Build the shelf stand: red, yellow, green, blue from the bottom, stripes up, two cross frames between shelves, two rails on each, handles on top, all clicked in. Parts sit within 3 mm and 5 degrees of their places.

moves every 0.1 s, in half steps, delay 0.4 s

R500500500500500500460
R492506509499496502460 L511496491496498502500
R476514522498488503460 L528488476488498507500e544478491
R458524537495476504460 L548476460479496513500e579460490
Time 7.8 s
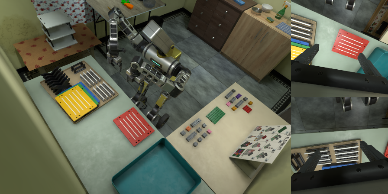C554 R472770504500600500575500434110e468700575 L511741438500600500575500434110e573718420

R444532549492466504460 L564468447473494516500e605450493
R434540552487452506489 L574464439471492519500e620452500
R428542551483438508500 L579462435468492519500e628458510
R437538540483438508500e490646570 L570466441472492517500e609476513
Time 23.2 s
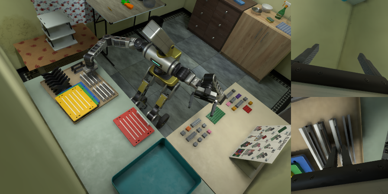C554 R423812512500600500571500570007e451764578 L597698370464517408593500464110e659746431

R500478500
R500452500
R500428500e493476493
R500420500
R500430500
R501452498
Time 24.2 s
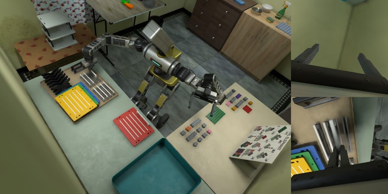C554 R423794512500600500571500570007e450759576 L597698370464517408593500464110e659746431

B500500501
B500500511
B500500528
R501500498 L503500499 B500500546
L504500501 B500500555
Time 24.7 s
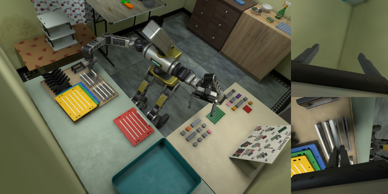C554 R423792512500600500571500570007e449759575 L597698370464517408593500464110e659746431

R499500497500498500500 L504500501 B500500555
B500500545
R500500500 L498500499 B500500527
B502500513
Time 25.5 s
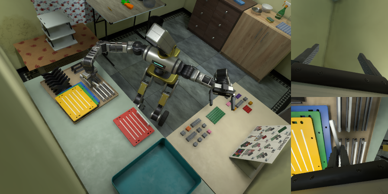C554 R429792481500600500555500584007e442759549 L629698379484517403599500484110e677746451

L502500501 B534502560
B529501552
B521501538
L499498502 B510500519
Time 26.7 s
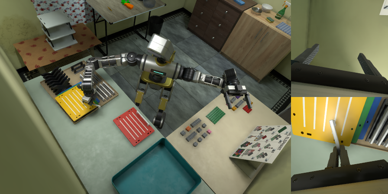C554 R437792430500600500533500595007e433759499 L656698379509517402600500509110e684746461

R565496457500510500500e509492453
R576498450500514500500e513488444
R583500447500518500500e518486437
R584500445500520500500e524488432
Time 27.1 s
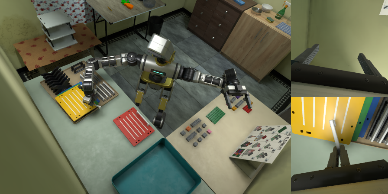C554 R440792428500600500534500594007e433759497 L656698379509517402600500509110e684746461

R584500443498524499500e527486434
R585500444498528499500e533486433
R584500445500530500500e538492432
R584500445500530500500e546494427
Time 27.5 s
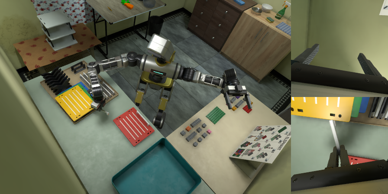C554 R458791416499600500547500588007e437756482 L656698379509517402600500509110e684746461

R585500444500526500500
R585500444498522499500
R583506444498520499500
R578514448498516499500
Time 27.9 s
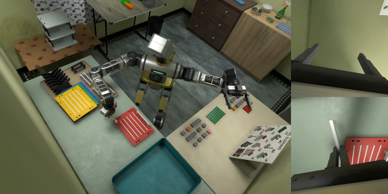C554 R474792406500600500562500578007e443754471 L656699379509517402600500509110e685746461

R563534460500510500500
R542554473
R522554486498502499500
R509542494
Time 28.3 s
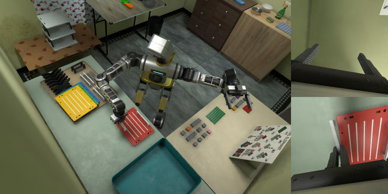C554 R492792394500600500574500567007e455754456 L656698379509517402600500509110e684746461

R501522498
hold
hold
hold
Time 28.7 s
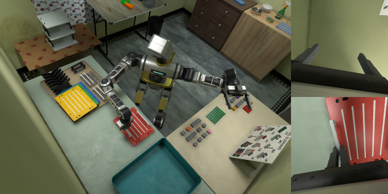C554 R500802389500600500577500564007e463758450 L656698379509517402600500509110e684746461

R500508500
R502514501
R501518503502500501500
R499518502
R500516500
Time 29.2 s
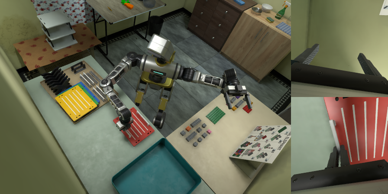C554 R500804388500600500577500564007e463760450 L656698379509517402600500509110e684746461

R500514500
R500512500
R500510500
R500510500
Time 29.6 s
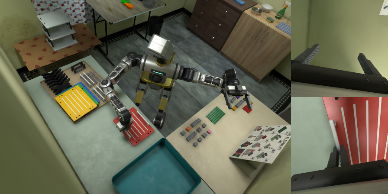C554 R500808389500600500576500564007e464761450 L656698379509517402600500509110e684746461

R500510500
R500510500
R500510500
hold
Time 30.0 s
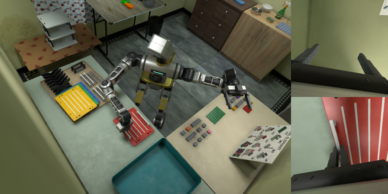C554 R500810389500600500576500564007e464763450 L656698379509517402600500509110e684746461

hold
R500500500
hold
hold
hold
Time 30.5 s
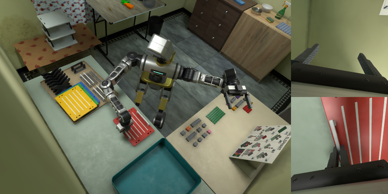C554 R500812389500600500576500564007e464763451 L656698379509517402600500509110e684746461

R500500500500500500515
R500500500500500500513
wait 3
R499484502
R496462502
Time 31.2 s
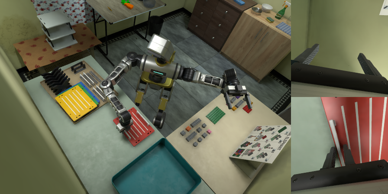C554 R500812389500600500576500564020e464763451 L656698379509517402600500509110e684746461

R481440514500504500500
R463430531500506500500
R440442547500510500500
R424466557500516500500
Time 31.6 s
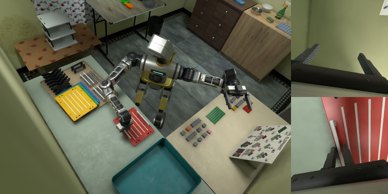C554 R500809389500600500576500564020e464763451 L656698379509517402600500509110e684746461

R415484563500520500500
R412490567502524501500
R414490565503526499500e444492578
R414490565501528498500e449488581
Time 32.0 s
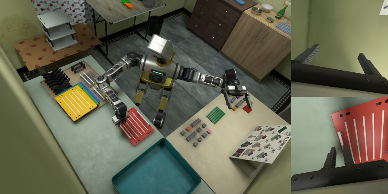C554 R490797396500600500580500560020e456758455 L656698379509517402600500509110e684746461

R412490567500532500500
R412492567502536501500
R414492565502540501500
R414490565500542500500
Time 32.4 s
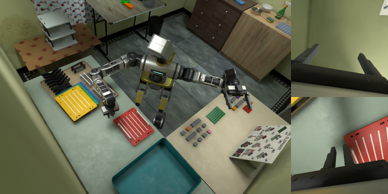C554 R472794410500600500590500544020e443758471 L656698379509517402600500509110e684746461

R414490568500544500500
R412490567500544500500
R414490565500544500500
R414490565501546498500
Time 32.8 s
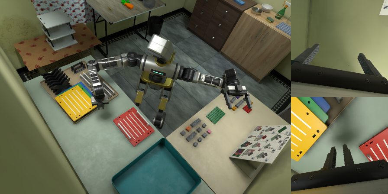C554 R453792424500600500598500518020e435756489 L656698379509517402600500509110e684746461

R412490567503544499500
R412492567502542501500
R414492565502540501500
R414490565500538500500
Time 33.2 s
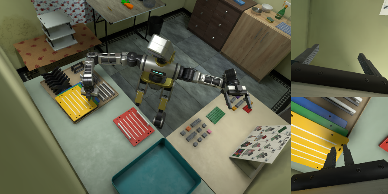C554 R434790438500600499599500485020e431753507 L656698379509517402600500509110e684746461

R412490567500532500500
R412490567499528502500
R414490565501526503500
R414490565502524501500
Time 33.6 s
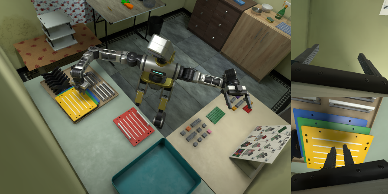C554 R416788452501600500590500456020e432750519 L656698379509517402600500509110e684746461

R417492563502520501500
R422492559500516500500
R437494547500512500500
R456496533502508501500
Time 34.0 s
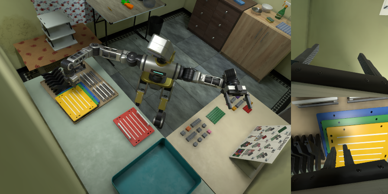C554 R397786467500600500578500438020e433748527 L656698379509517402600500509110e684746461

R476498518501504503500
R491498506
hold
hold
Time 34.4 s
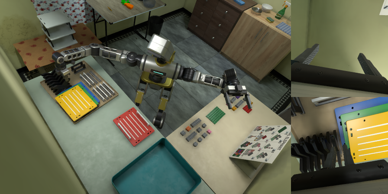C554 R382785478501600500571499429020e433748526 L656698379509517402600500509110e684746461

R494516494
R487532487
R482548481
R482552481
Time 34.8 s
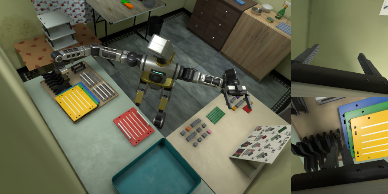C554 R380784480500600500570500429020e433748526 L656698379509517402600500509110e684746461

R485552483
R487548487
R488546489
R489542491
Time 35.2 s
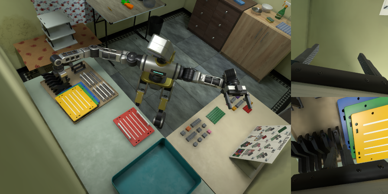C554 R377792477500600500570500429020e432749523 L656698379509517402600500509110e684746461

R492538490
R493530493
R495518497
hold
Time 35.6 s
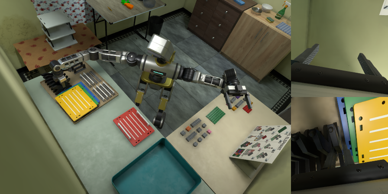C554 R374802474500600500570500429020e431752518 L656698379509517402600500509110e684746461

hold
R500498500500500500480
hold
hold
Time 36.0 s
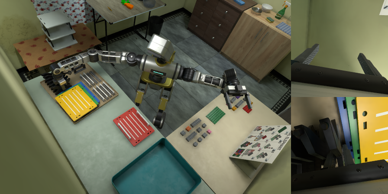C554 R373807473500600500570500429020e431754516 L656698379509517402600500509110e684746461

hold
hold
hold
R502476501
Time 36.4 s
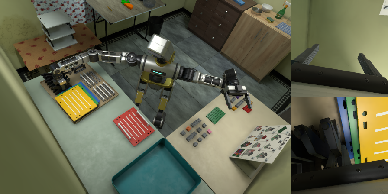C554 R373807473500600500570500429012e431754515 L656698379509517402600500509110e684746461

R502450501
R500422500
R505408496
R524408485
R548422472
R570452460502502501500
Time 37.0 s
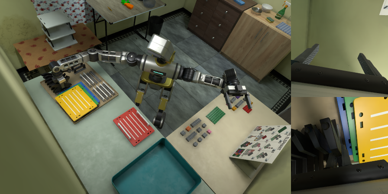C554 R373800473500600500570500429012e431753516 L656698379509517402600500509110e684746461

R585482451
R595498448
R596502446499500497500
R596504446
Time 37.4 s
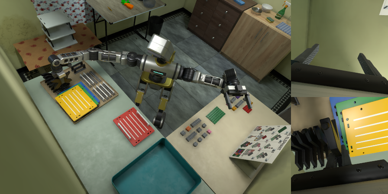C554 R380782469499600500570500429012e431750514 L656698379509517402600500509110e684746461

R597504444
R595504443499502497500
R594504445
R596504446e497506465
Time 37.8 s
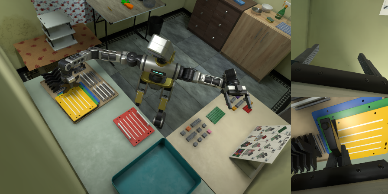C554 R400781458499600501569501428012e431750518 L656698379509517402600500509110e684746461

R596502446e500506457
R594500445498502499500e502510446
R594504445e505514438
R594504445e507504435
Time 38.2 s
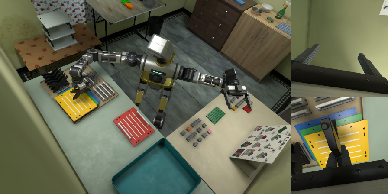C554 R420782446499600501569501427012e431752514 L656698379509517402600500509110e684746461

R594502445500502500500e509488436
R593500447e512476436
R593500447e515476433
R593502447499502497500e522478431 Le500500500
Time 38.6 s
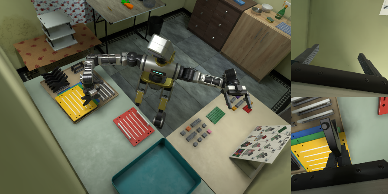C554 R440782435500600500568500427012e432754503 L656698379509517402600500509110e684746461

R593502447e528486425
R593502447500502500500e534480427
R593502447e540476426
R593500447e547482426
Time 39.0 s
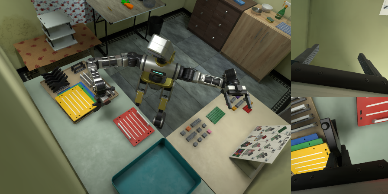C554 R460783423499600500567501426012e434750489 L656698379509517402600500509110e684746461

R594500445498502499500
R593502447
R593502447
R595502448
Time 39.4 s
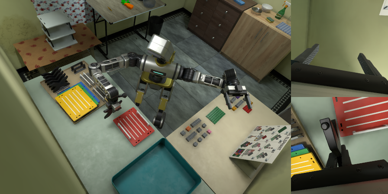C554 R480783412500600501566501425012e442746473 L656698379509517402600500509110e684746461

R595502448
R593502447498502499500
R594502445e590486447
R594504445
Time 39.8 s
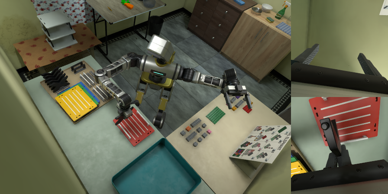C554 R500784400500600501565501424012e454744457 L656698379509517402600500509110e684747460

R589510449
R573534459
R552554469
R527558482
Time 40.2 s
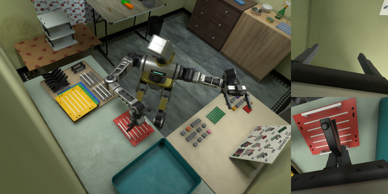C554 R521784389500600501564501424012e473743444 L656698379509517402600500509110e684746460

R510546492
R501524498
R500508500
hold
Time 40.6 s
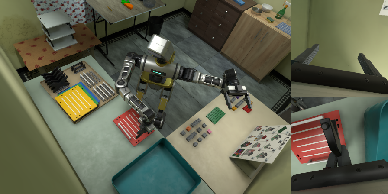C554 R535792381500600501565500424012e490745438 L656698379509517402600500509110e684746461

hold
R500510500
R499522502
R499528502
R500526500
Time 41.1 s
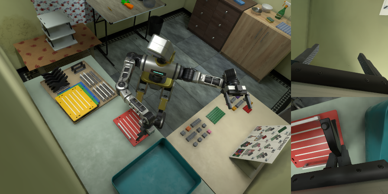C554 R535797381500600500565500424012e491748437 L656698379509517402600500509110e684746461

R500522500
R500520500
R500514500
R500510500
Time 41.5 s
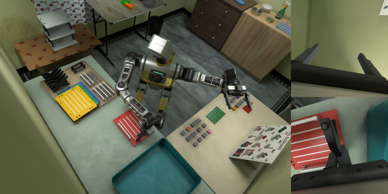C554 R535801381500600500565500424012e491751437 L656698379509517402600500509110e684746461

R500510500
R500512500
R500510500
R500508500
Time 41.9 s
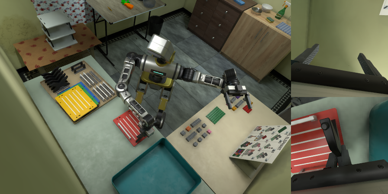C554 R535805381500600500565500424012e491753438 L656698379509517402600500509110e684746461

R500508500
hold
hold
R500500500
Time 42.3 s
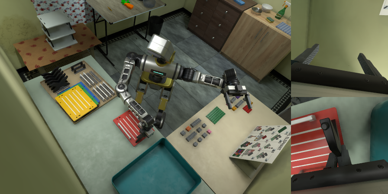C554 R535807381500600500565500424012e491754438 L656698379509517402600500509110e684746461

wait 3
R500500500500500500514
R500500500500500500508
hold
hold
R500492500
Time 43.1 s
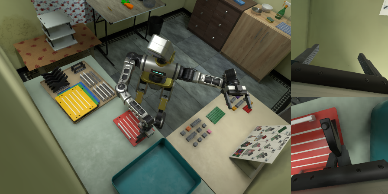C554 R535807381500600500565500424012e491754438 L656698379509517402600500509110e684746461

R500474500
R500448500
R496420502
R481412507
R447432522501498503500
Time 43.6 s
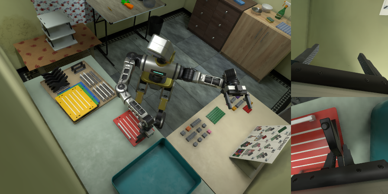C554 R535806381500600500565500424020e491754438 L656698379509517402600500509110e684746461

R417460534502494501500e419482525
R401478540500492500500e401490537
R396486541500490500500
R396490541502488501500
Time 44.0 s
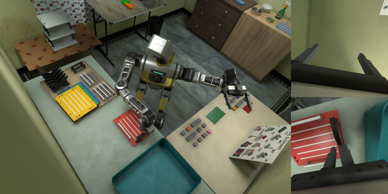C554 R534792381500600500565500424020e490747438 L656698379509517402600500509110e684746461

R397492542503488499500
R397490542503486499500
R397488542500484500500
R399488541500482500500e436494563
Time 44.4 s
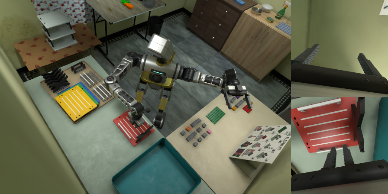C554 R514785389500600499569500427020e471744445 L656698379509517402600500509110e684746461

R399488541502482501500
R399488541502482501500
R397488542502480501500
R397490542502482501500
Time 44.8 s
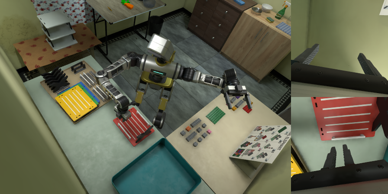C554 R492783398500600500576500435020e454746457 L656698379509517402600500509110e684746461

R399490541500484500500
R399490541500484500500
R397488542502486501500
R397488542502488501500e480494552
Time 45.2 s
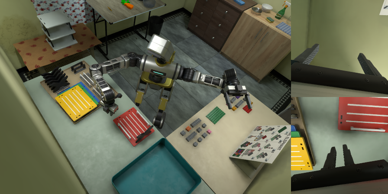C554 R470780407500600500584500446020e443745470 L656698379509517402600500509110e684746461

R400488539500490500500e484490549
R405490538500492500500
R416490533500494500500
R436492527
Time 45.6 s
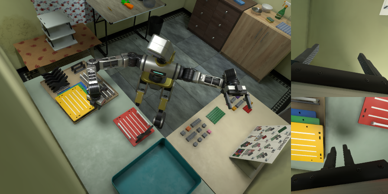C554 R449778416500600500590500457020e436746483 L656698379509517402600500509110e684746461

R459496518501498503500
R481498507
hold
R500500500500500500500
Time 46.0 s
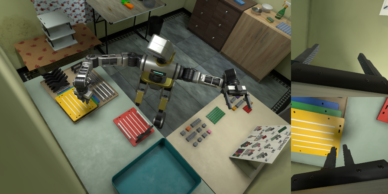C554 R428776424500600500593500462020e434744492 L656698379509517402600500509110e684746461

R500500500
hold
B498500497
B491500487
